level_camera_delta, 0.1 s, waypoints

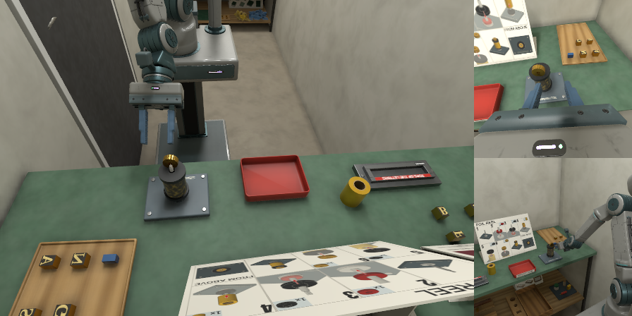R -158 425 401, 4 57 -82, -100 -1 -6, 46. Camera 562, 3 77 64, 100 -4 0

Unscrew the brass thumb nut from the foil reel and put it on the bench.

R519506496466502498500
